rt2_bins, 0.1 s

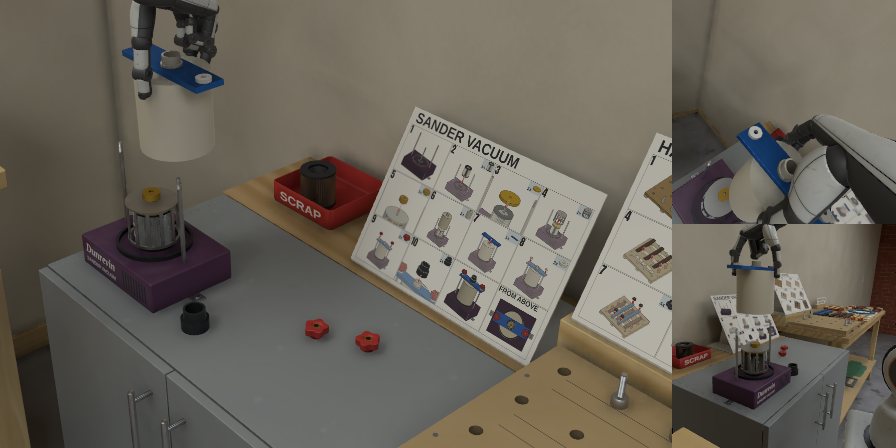R 523 -221 389, 0 -1 -100, 100 9 0, 116, tips 22 -1 177, 34 137 178, 9 137 178, -15 60 80, -31 59 72. Base. Camera -686 -1413 1114, 70 50 -51, 59 -81 1

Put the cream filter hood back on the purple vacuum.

0 123 139 116 128 128 128 66 128 128 128 128 128 128 128 128 128 128 128 128 128 128 128 128 128 128
